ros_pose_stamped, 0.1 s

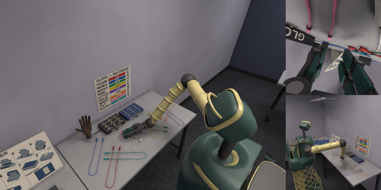R 766 -20 56, 45 82 -36, -88 48 0, 35. Base. Camera -9 565 1152, 58 -58 -58, -70 -72 3
pose: {position: {x: 0.7662, y: -0.0195, z: 0.0560}, orientation: {x: -0.420, y: 0.709, z: 0.290, w: 0.487}}
gripper: {position: 0.0345}
base: {forward: 0.0000, left: 0.0000, turn_left: 0.000}

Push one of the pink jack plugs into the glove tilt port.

pose: {position: {x: 0.7760, y: -0.0168, z: 0.0478}, orientation: {x: -0.419, y: 0.701, z: 0.298, w: 0.494}}
base: {forward: 0.0000, left: 0.0000, turn_left: -0.001}
